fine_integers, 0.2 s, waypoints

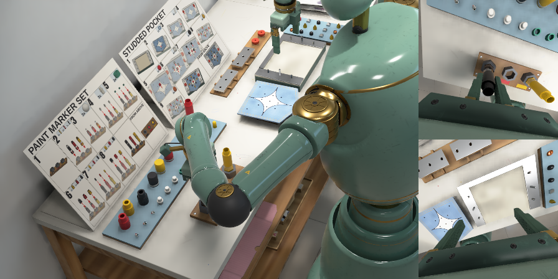R 466 -242 144, 0 0 -100, 0 -100 0, 110. L 354 381 104, 0 0 -100, 22 -98 0, 25. Base. Camera -441 1212 1379, 48 -54 -69, -81 -58 -11
46557,-24202,14352,31389,21,-5,11000,35422,38071,10448,-31183,-3403,-5,2525,0,0,0

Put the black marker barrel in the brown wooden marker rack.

46568,-24216,14343,31409,6,11,11000,35383,38159,10004,-31134,-3520,13,34,-25,-10,3
